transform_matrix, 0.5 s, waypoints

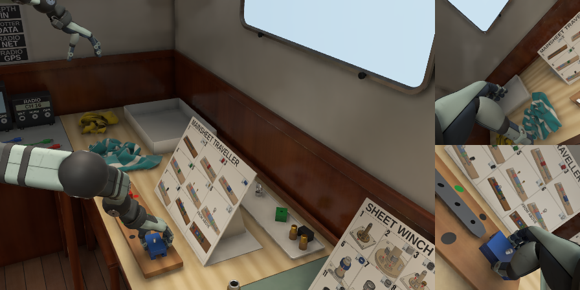R 472 -298 867, 0 0 -100, 98 -18 0, 38, tips 14 16 104, 17 66 105, 3 66 105, -10 65 102. L 521 191 1280, 0 0 -100, -100 0 0, 81, tips 13 10 103, 18 -89 104, 3 -89 105, -11 -90 102. Base. Camera 11 -1145 1660, 56 70 -45, 79 -61 3
right matrix: 0.178 0.984 -0.004 0.472 0.984 -0.178 -0.001 -0.298 -0.001 -0.004 -1.000 0.867; gripper: 0.038; thumb: 0.014 0.016 0.104; index: 0.017 0.066 0.105; middle: 0.003 0.066 0.105; ring: -0.010 0.065 0.102
left matrix: 0.000 -1.000 -0.002 0.521 -1.000 0.000 0.001 0.191 -0.001 0.002 -1.000 1.280; gripper: 0.081; thumb: 0.013 0.010 0.103; index: 0.018 -0.089 0.104; middle: 0.003 -0.089 0.105; ring: -0.011 -0.090 0.102
base: 0.000 0.000 0.000

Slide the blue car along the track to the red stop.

right matrix: 0.179 0.984 0.005 0.487 0.984 -0.179 0.002 -0.213 0.003 0.005 -1.000 0.868; gripper: 0.023; thumb: 0.013 0.040 0.097; index: 0.018 0.052 0.103; middle: 0.004 0.057 0.103; ring: -0.010 0.062 0.102
left matrix: 0.000 -1.000 -0.004 0.521 -1.000 0.000 0.001 0.191 -0.001 0.004 -1.000 1.280
